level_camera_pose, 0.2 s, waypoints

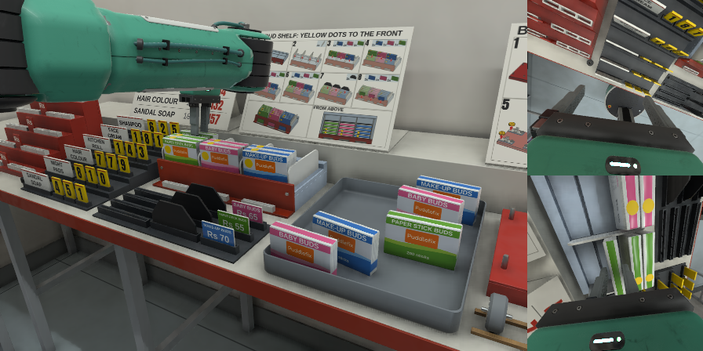R -185 274 1019, -11 98 -16, -52 -20 -83, 27. L -585 125 996, 0 100 0, 95 0 -33, 110. Base. Camera 1226, -2 38 93, 100 5 0
R454569505489598484448480417027 L354531499500600500595500467110 B500500500

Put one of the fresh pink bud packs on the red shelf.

R455564502
